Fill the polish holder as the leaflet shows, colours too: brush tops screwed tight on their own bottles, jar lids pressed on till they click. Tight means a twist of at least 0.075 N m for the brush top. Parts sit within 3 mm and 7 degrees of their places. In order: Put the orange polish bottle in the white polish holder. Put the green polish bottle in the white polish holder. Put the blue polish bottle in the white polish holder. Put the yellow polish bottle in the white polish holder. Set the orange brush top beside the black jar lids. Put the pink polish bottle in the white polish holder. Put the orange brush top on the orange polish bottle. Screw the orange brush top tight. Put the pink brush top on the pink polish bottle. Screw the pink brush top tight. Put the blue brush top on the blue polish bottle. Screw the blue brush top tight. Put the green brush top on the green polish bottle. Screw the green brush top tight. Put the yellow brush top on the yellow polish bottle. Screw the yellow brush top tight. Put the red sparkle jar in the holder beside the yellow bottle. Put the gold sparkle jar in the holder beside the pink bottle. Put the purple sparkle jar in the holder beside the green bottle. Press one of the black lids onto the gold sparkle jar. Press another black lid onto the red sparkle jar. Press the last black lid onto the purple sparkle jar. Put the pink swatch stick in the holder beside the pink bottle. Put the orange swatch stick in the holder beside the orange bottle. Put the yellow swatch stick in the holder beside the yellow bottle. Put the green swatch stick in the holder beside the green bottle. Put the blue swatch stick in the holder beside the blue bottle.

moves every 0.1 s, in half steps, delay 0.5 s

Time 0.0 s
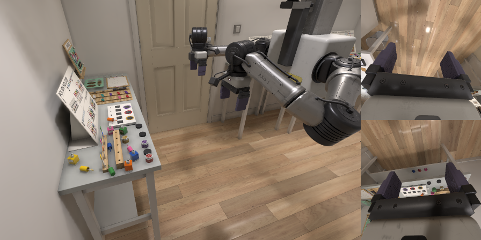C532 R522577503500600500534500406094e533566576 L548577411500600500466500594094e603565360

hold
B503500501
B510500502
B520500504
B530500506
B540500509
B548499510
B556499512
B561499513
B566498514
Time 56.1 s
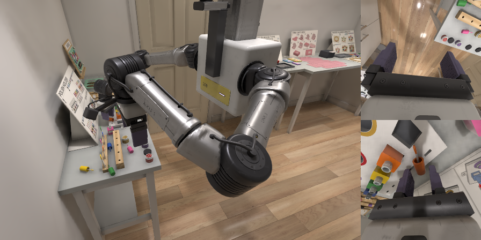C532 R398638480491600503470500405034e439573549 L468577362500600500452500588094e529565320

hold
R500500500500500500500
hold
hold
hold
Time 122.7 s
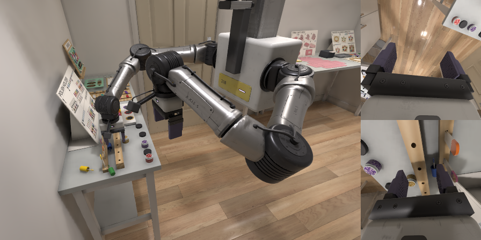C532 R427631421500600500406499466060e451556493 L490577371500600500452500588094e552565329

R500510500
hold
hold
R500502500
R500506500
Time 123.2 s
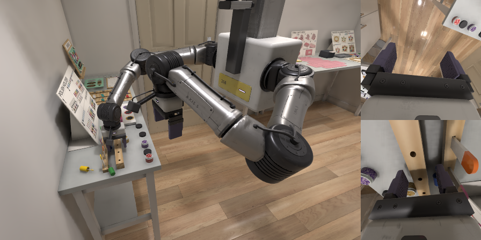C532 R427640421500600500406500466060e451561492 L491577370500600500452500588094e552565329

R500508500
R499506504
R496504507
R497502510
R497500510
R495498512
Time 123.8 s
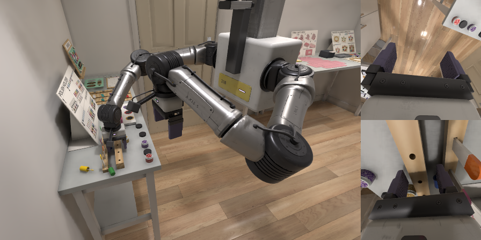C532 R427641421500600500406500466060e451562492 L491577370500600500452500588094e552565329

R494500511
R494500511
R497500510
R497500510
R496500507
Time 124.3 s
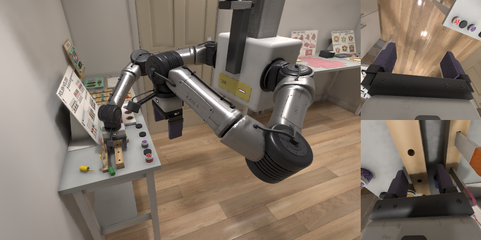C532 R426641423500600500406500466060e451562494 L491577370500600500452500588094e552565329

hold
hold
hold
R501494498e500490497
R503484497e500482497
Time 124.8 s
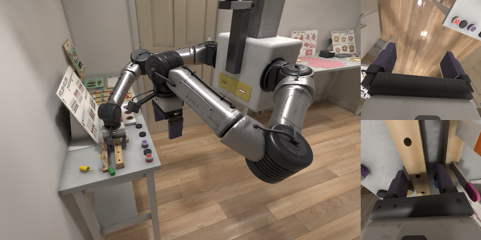C532 R425641426500600500406499466060e450562496 L490577371500600500452500588094e552565329

R501460496
R500436497501500498479
R497420500503492500500
R495418503506484502500
R491438505511466506500
R485466509517452511500e505470488
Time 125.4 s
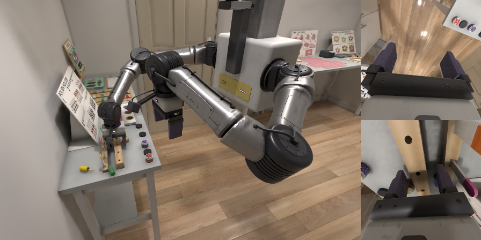C532 R426638425500600500406500466060e450559496 L491577370500600500452500588094e552564329

R481486510519442515500e505474484
R478494511519436518500
R477498512518434520500
R477500509515434523500
R476500507512434523500
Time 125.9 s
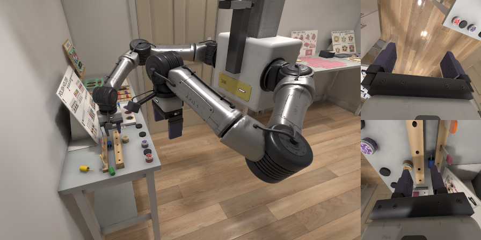C532 R423621426494600507416499445039e450549497 L490577370500600500452500588094e552565329

R476498507509434523500e499482520
R476498507505434525500e498478527
R476498504501434527500
R479504504498436524500
R483512502496442520500e492522551
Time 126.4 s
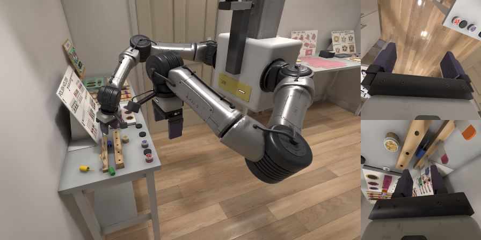C532 R417620429470595511462499408039e450545497 L490577370500600500452500588094e552565329

R489534501497456516500e492540538
R492554501497472510500
R496550499498486506500
R497536500497494503500
R500518500
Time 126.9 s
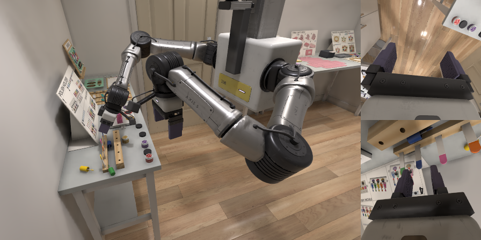C532 R412621430450586488520498402039e449544507 L490577371500600500452500588094e552565329

hold
hold
R501504498
R503510500
R503514500
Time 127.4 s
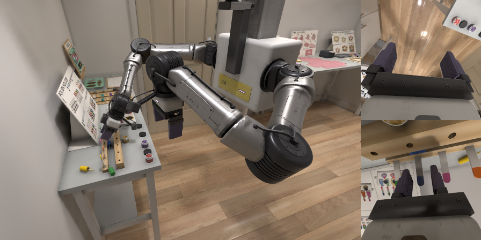C532 R411631430447582479533498406039e449552509 L490577370500600500452500588094e552565329

R503514500
R500508500
hold
hold
hold
R500502500
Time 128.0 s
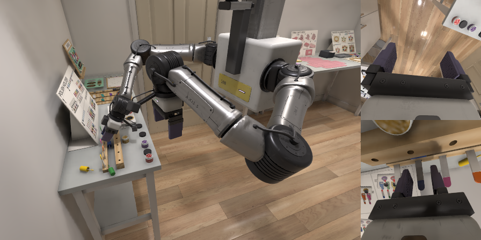C532 R411634430447582479533498406039e449554508 L491577371500600500452500588094e552565329

R500504500
R500508500
R500510500
R500510500
R500510500
R500510500
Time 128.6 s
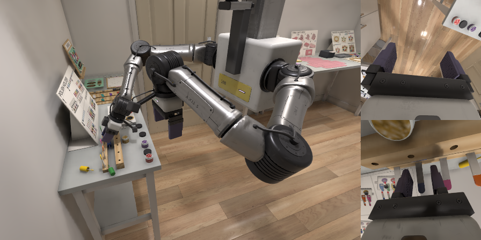C532 R411634430447582479533498406039e449554508 L490577370500600500452500588094e552565329

R500510500
R500510500e499498492
R502512501e501500493
R500510500e500502497
R500508500e501506498
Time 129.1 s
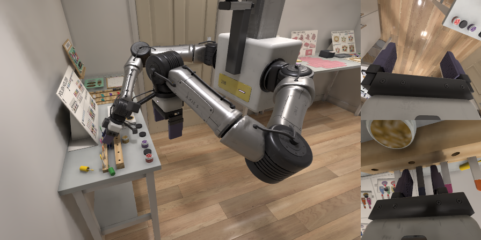C532 R411637430447582479533498406039e449556508 L490577370500600500452500588094e552565329

R500504500e500504500
R500502500
hold
hold
hold
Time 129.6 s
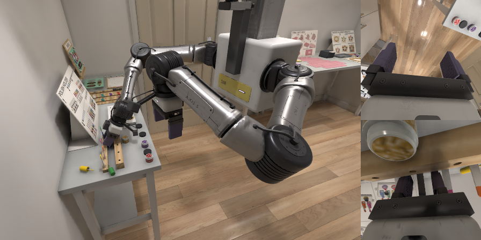C532 R411640430447582479533498406039e449557507 L490577370500600500452500588094e552565329

R500500500500500500485
R500500500
hold
hold
hold
hold
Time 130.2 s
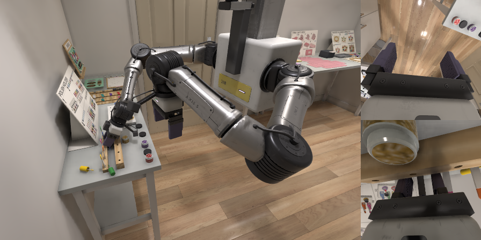C532 R411640430447582479533498406039e449557507 L490577370500600500452500588094e552565329

R500500500500500500491
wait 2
R500488500
R500472500
R500446503501502498500
R505426509502508494500
R512420523504518485500e502444520
R522428539506530477500e504444524
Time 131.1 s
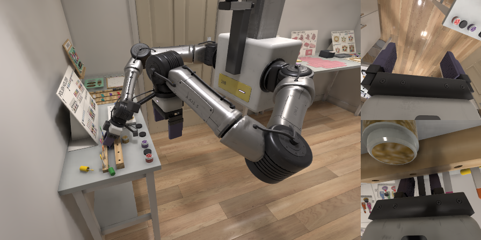C532 R411639430447582479533498406031e449557507 L491577370500600500452500588094e552565329

R534454556508542468500e504458529
R542482568507552459500
R547500572504558454500
R547506569498558455500
R542528563496552458500
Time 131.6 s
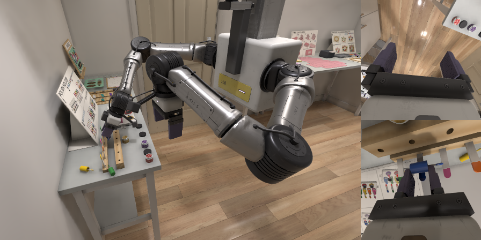C532 R413624433452586485525497403031e449545512 L490577370500600500452500588094e552565329

R537550553494544464500
R526572537495530475500e499538523
R515576520496518486500
R506562508497508495500
R503542503498504499500
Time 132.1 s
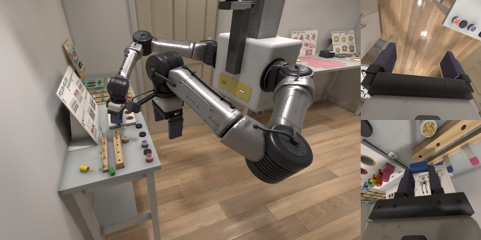C532 R424620450484599502477498403031e450545524 L490577370500600500452500588094e552565329

R502520501
R500506500
hold
hold
hold
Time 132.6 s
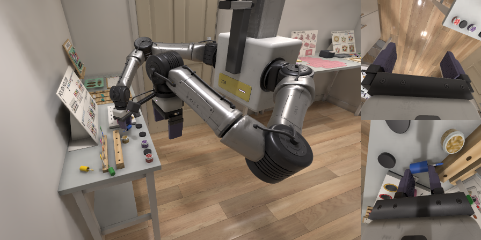C532 R429637457500600500458500409031e450554527 L491577370500600500452500588094e552565329

hold
R500504500
R500510500
R500512500
R500512500
R500512500
R501512498
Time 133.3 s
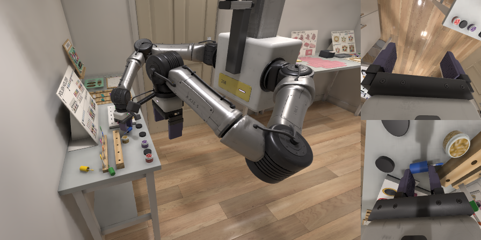C532 R429638457500600500458500409031e450555527 L490577370500600500452500588094e552565329

R501508498
hold
hold
R500500500500500500514
R500500500500500500513
